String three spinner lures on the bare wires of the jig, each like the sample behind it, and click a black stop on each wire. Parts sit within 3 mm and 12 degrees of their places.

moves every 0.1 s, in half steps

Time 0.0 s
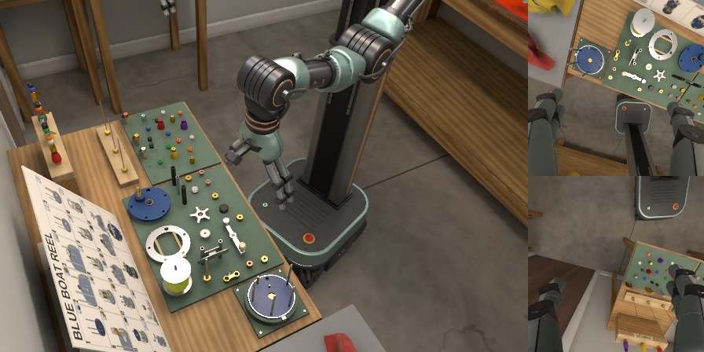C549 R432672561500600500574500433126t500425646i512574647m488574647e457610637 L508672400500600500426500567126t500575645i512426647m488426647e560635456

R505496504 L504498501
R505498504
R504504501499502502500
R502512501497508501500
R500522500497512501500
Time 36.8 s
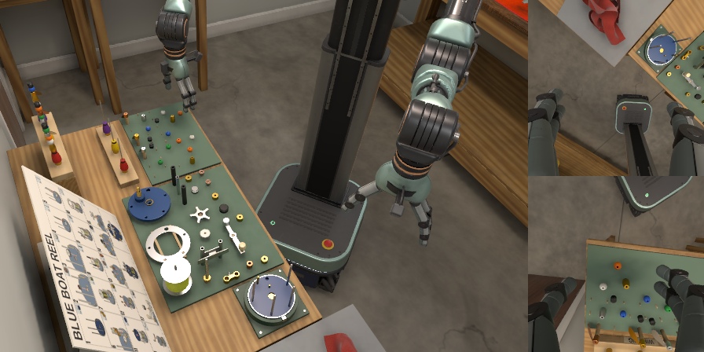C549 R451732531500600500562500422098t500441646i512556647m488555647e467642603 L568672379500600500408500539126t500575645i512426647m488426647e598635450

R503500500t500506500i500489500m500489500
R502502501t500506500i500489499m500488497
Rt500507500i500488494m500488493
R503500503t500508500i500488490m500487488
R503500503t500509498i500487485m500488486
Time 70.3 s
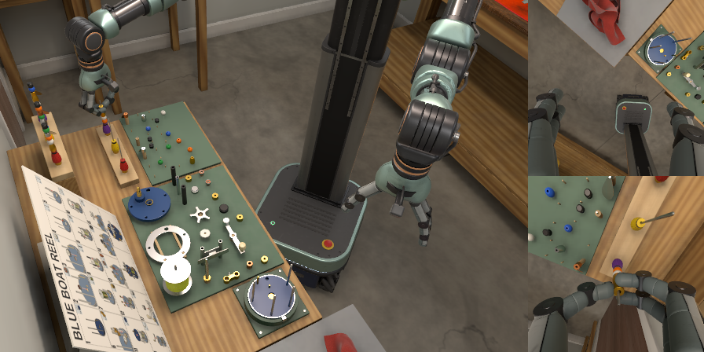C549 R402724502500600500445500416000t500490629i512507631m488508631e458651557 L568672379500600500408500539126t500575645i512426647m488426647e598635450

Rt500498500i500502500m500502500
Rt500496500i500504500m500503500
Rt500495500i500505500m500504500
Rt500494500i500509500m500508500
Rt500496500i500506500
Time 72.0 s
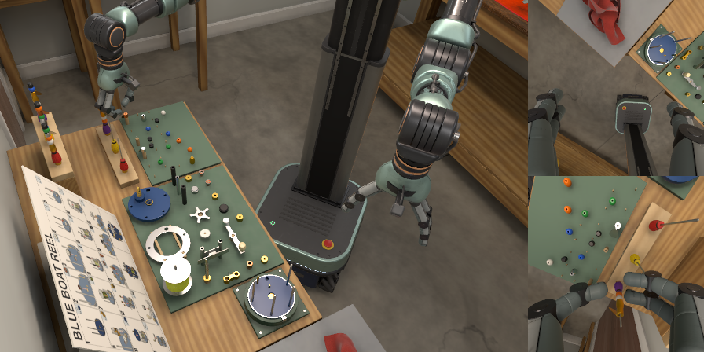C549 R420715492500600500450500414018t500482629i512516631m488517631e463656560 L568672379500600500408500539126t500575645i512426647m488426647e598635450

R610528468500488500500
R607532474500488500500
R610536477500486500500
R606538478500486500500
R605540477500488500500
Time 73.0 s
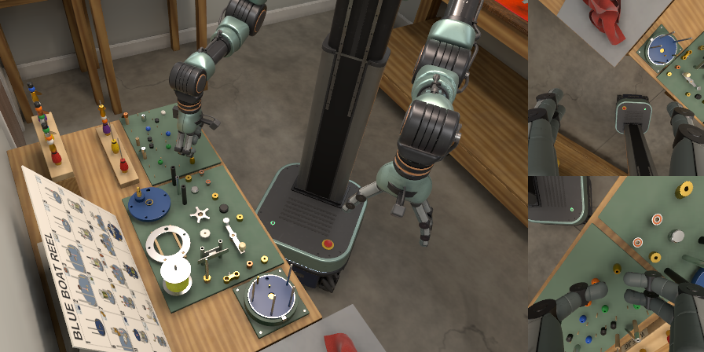C549 R466736480500600500471500404018t500482629i512516631m488517631e499673553 L568672379500600500408500539126t500575645i512426647m488426647e598635450

R502506501498498499500
hold
R502498501
hold
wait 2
R500500503
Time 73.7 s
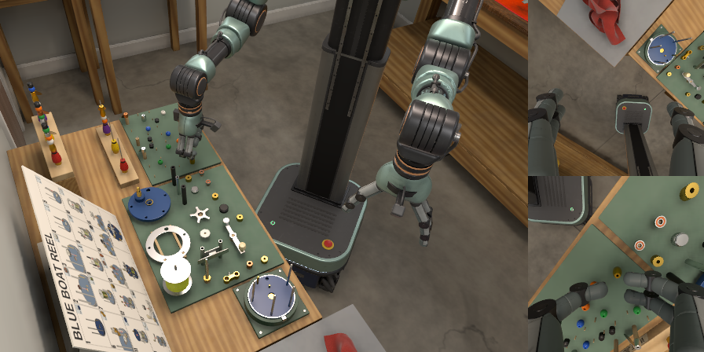C549 R466737480500600500472500404018t500482629i512516631m488517631e499673553 L568672379500600500408500539126t500575645i512426647m488426647e598635450

hold
hold
hold
R500516503
R499536502
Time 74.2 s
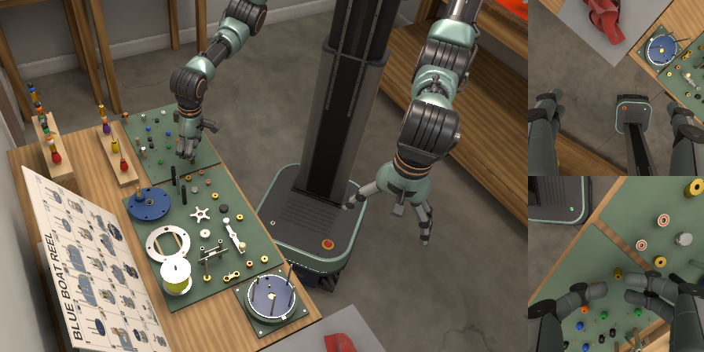C549 R466740481500600500472500404018t500482629i512516631m488517631e499673553 L568672379500600500408500539126t500575645i512426647m488426647e598635450

R500546500
R502546501
R502538501
R502524501
R502510501
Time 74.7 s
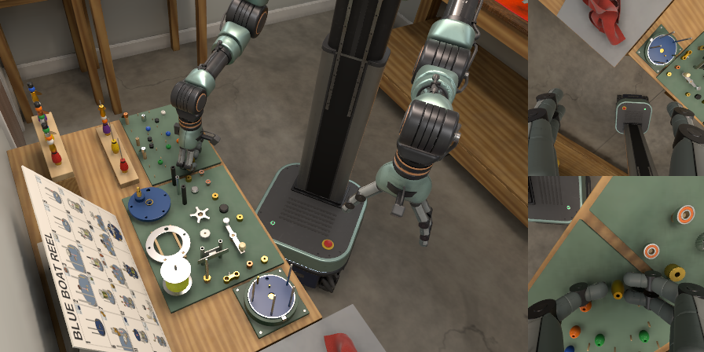C549 R466750480500600500472500404018t500482629i512516631m488517631e499673551 L568672379500600500408500539126t500575645i512426647m488426647e598635450

hold
hold
Rt500505500i500496500m500495500
Rt500506500i500495500
Ri500495500m500495500
Rt500504500i500495500m500494500
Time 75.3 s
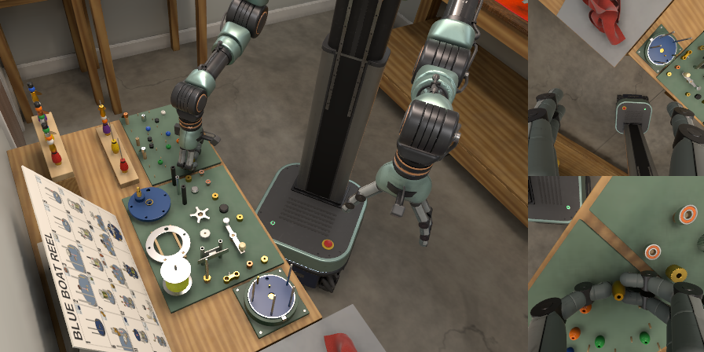C549 R466750480500600500472500404008t500487630i512512631m488512631e500673551 L568672379500600500408500539126t500575645i512426647m488426647e598635450

Rt500501500i500495500m500494500
Rt500499499i500500499m500499499
Rt500501498i500499499m500499498
Rt500503498m500499498
Ri500498499
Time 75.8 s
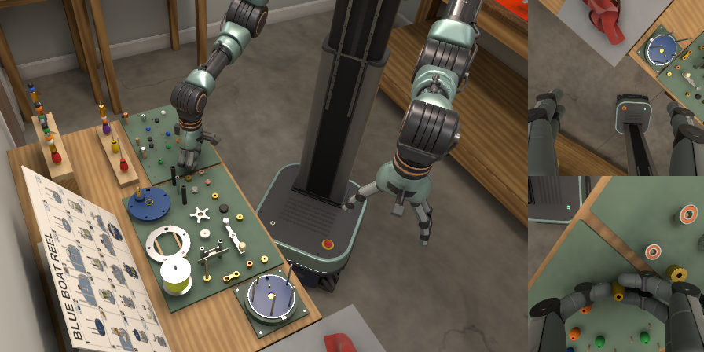C549 R466750480500600500472500404006t500488629i512511630m488510631e500673551 L568672379500600500408500539126t500575645i512426647m488426647e598635450

R502494501m500498499
R499478502m500497499
R494458500
R474440493i500498499
R454430486
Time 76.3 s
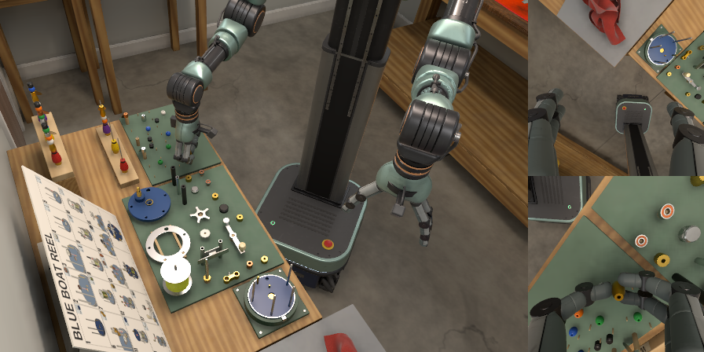C549 R462741479500600500472500404005t500488629i512510630m488510631e498673552 L568672379500600500408500539126t500575645i512426647m488426647e598635450

R433424479
R426428478
R422428477
R420428476
R422430477
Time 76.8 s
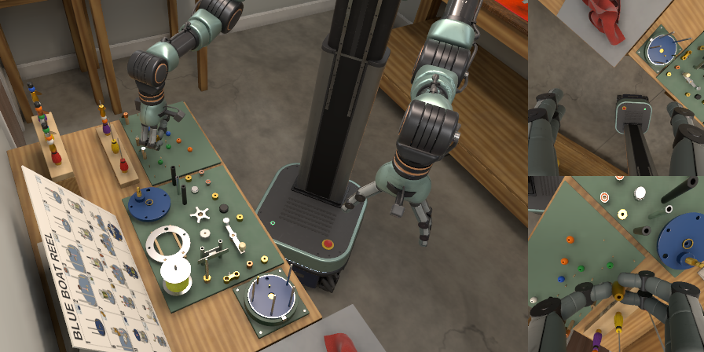C549 R442723473501600500472500404005t500488629i512510630m488510631e482666545 L568672379500600500408500539126t500575645i512426647m488426647e598635450

R419432477
R419448477
R422464477
R439482482
R458496487
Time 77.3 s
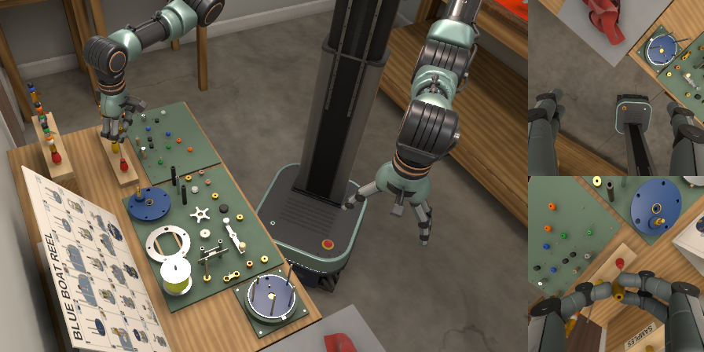C549 R423713467501600500472500404005t500488629i512510630m488510631e470655534 L568672379500600500408500539126t500575645i512426647m488426647e598635450

R480502496
R494500500
hold
hold
hold
hold
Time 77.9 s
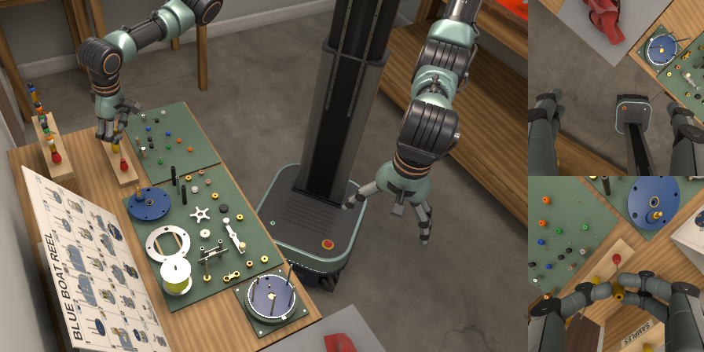C549 R421714467500600500472500404005t500488629i512510630m488510631e469653531 L568672379500600500408500539126t500575645i512426647m488426647e598635450

R503500500
R504502501
R504504501
R503504503
R502506501
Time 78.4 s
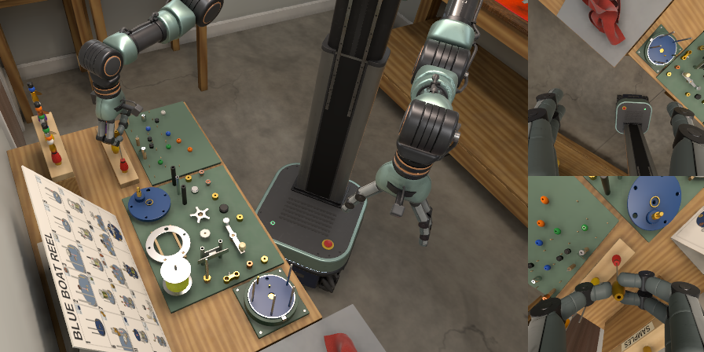C549 R421715467500600500472500404005t500488629i512510630m488510631e469653531 L568672379500600500408500539126t500575645i512426647m488426647e598635450

R502506501
R503504503
hold
hold
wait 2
R502514501
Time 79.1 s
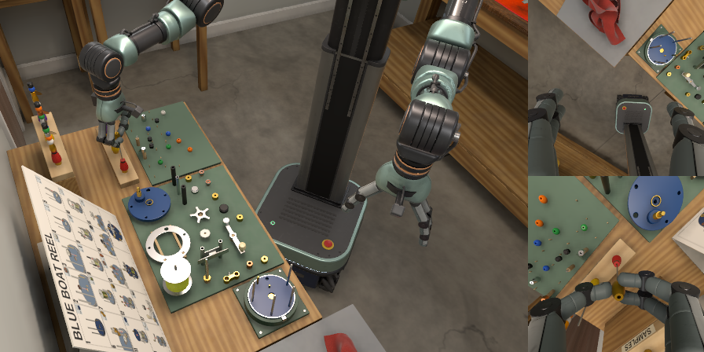C549 R421717467500600500472500404005t500488629i512510630m488510631e469653531 L568672379500600500408500539126t500575645i512426647m488426647e598635450

R502532501
R504550501
R503558503
R503558503
R502548501
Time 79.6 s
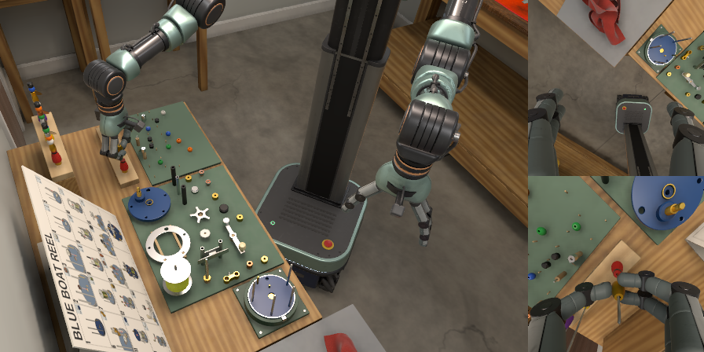C549 R421730467501600500472500404005t500488629i512510630m488510631e471652527 L568672379500600500408500539126t500575645i512426647m488426647e598635450

R503534503
R503520503m500498499
R503508503t500501500i500499500m500499500
Rt500499500i500501500m500501500
Rt500498500i500502500m500502500
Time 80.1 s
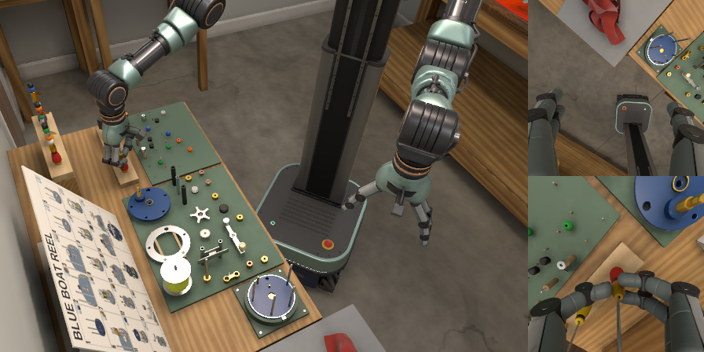C549 R421736467500600500472500404006t500487629i512510630m488510631e471651524 L568672379500600500408500539126t500575645i512426647m488426647e598635450

Rt500496500i500504500m500504500
Rt500495500i500505500m500505500
hold
Rt500499500i500503500m500503500
hold
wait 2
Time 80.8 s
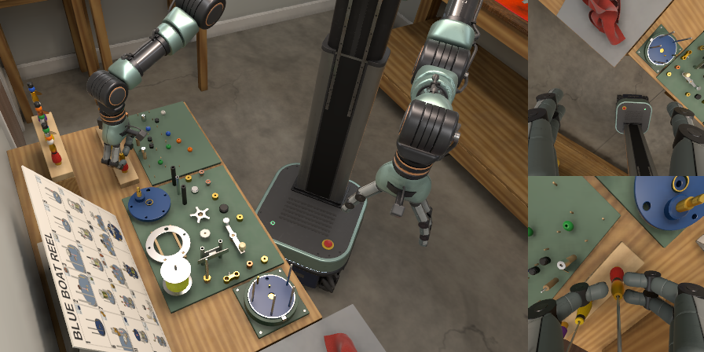C549 R421736467500600500472500404017t500482629i512516630m488516631e471651524 L568672379500600500408500539126t500575645i512426647m488426647e598635450

hold
Rt500499500
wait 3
R508478499
R518462497500498500500
R538464496500494500500
R554478499500490500500
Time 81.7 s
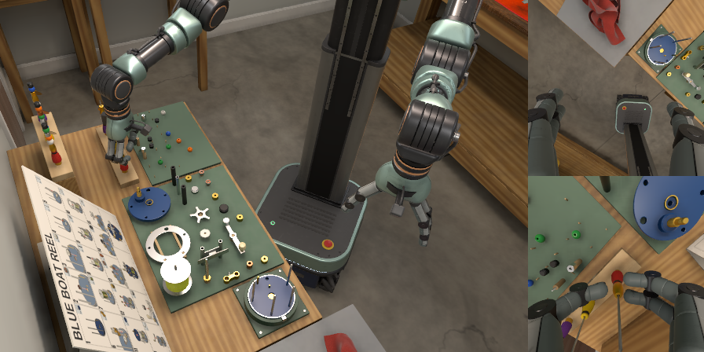C549 R427730466500600500474500403017t500482629i512516630m488516631e473654528 L568672379500600500408500539126t500575645i512426647m488426647e598635450

R555492522500480500500
R545500552500470500500
R527508585500464500500
R517510602500464500500
R509512611500464500500
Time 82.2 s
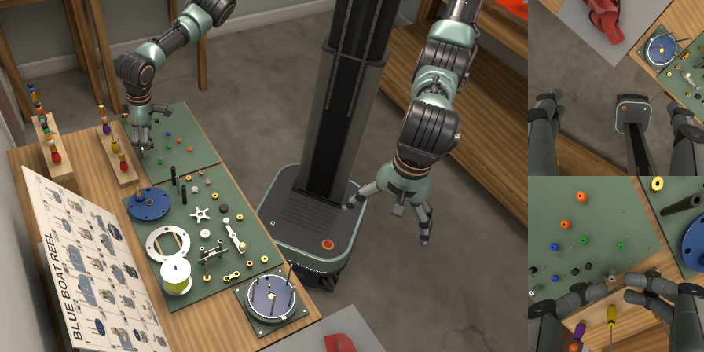C549 R435731483499600500502500400017t500482629i512516630m488516631e477664549 L568672379500600500408500539126t500575645i512426647m488426647e598635450

R508512610500464500500
R507514607501464498500
R507512607501464498500
R507512607500464500500
R509512606500464500500
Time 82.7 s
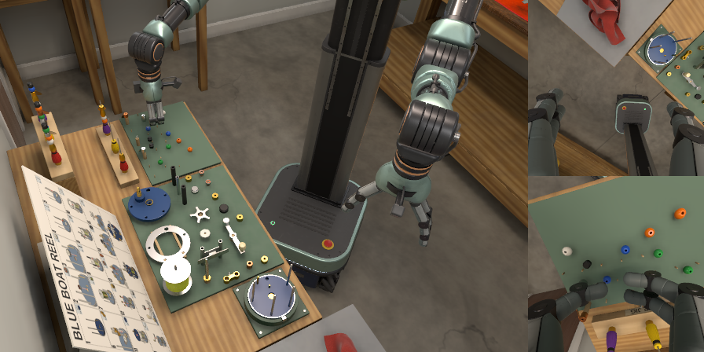C549 R436735511499600500534500406017t500482629i512516630m488516631e472660578 L568672379500600500408500539126t500575645i512426647m488426647e598635450

R510512601500464500500
R508508592500464500500
R505506571501464498500
R505504546501466498500
R503502524500478500500
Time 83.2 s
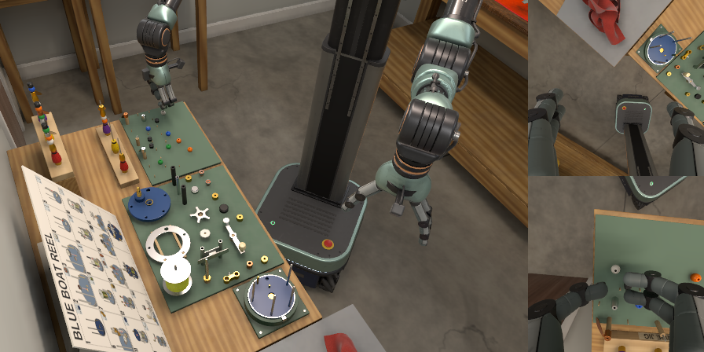C549 R438738530500600500562500421017t500482629i512516630m488516631e467647596 L568672379500600500408500539126t500575645i512426647m488426647e598635450

hold
hold
hold
R503516503
R503538503
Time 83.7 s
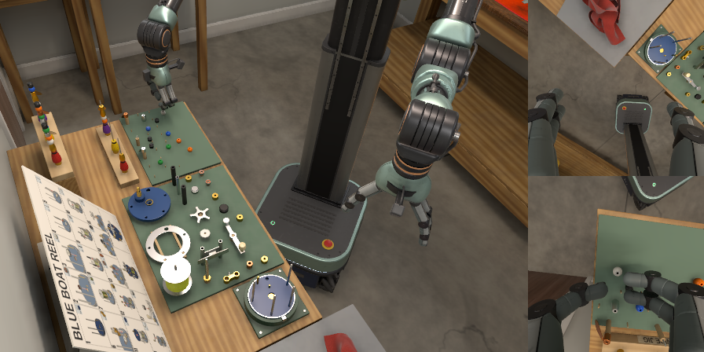C549 R438740530500600500563500422017t500482629i512516630m488516631e467647597 L568672379500600500408500539126t500575645i512426647m488426647e598635450

R502548501
R503546500
R503538500
R503524500
R503510503
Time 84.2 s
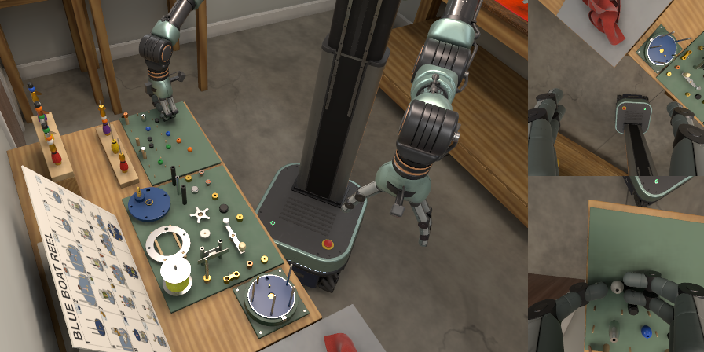C549 R438750530500600500563500422017t500482629i512516630m488516631e474656592 L568672379500600500408500539126t500575645i512426647m488426647e598635450

R503502503
hold
Rt500504500i500496500m500496500
Rt500505500i500495500m500495500
Rm500495500
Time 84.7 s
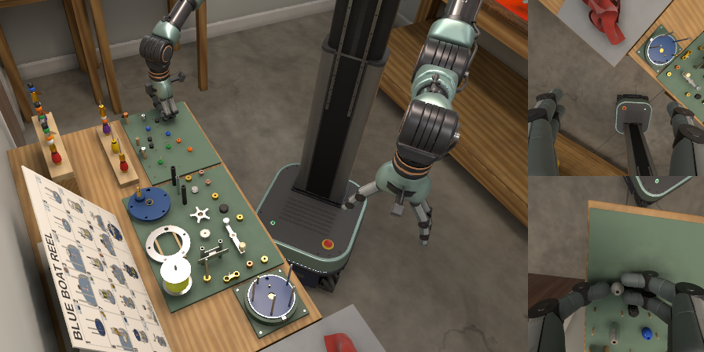C549 R438750530500600500563500422010t500486629i512513630m488513631e474656592 L568672379500600500408500539126t500575645i512426647m488426647e598635450

Rt500504500i500495500m500495500
Rt500503500i500495500m500495500
Rt500498500i500495500m500499500
Rt500500499i500500499m500499499
Rt500502498i500499498m500498498
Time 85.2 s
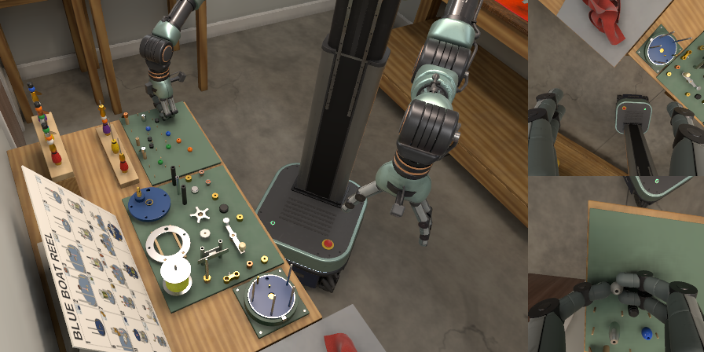C549 R438750530500600500563500422006t500486629i512509630m488510631e474656592 L568672379500600500408500539126t500575645i512426647m488426647e598635450

Ri500500499
Rm500498499
Ri500499500
hold
hold
